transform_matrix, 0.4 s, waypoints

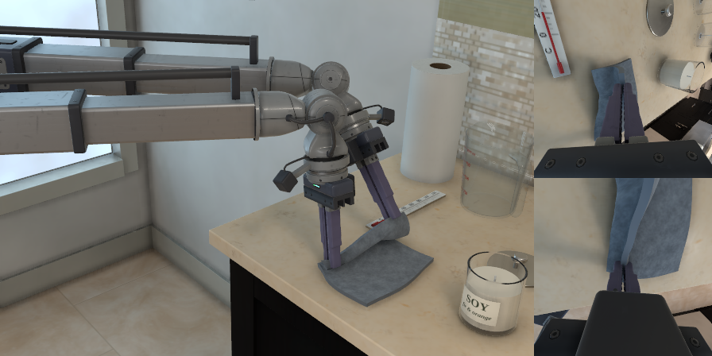R 844 -45 938, 11 -14 -98, 57 -80 18, 3. L 938 29 986, 45 -43 -78, 57 -54 62, 3. Camera 808 -930 1519, -7 89 -45, 100 8 1
right matrix: 0.815 0.570 0.107 0.844 0.580 -0.803 -0.139 -0.045 0.007 0.176 -0.984 0.938; gripper: 0.003
left matrix: 0.685 0.571 0.452 0.938 0.728 -0.538 -0.425 0.029 0.000 0.621 -0.784 0.986; gripper: 0.003

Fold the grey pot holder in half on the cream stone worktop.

right matrix: 0.755 0.587 0.291 0.842 0.655 -0.678 -0.333 -0.054 0.001 0.442 -0.897 0.959; gripper: 0.000
left matrix: 0.685 0.570 0.454 0.938 0.728 -0.536 -0.426 0.029 0.001 0.623 -0.783 0.986; gripper: 0.000
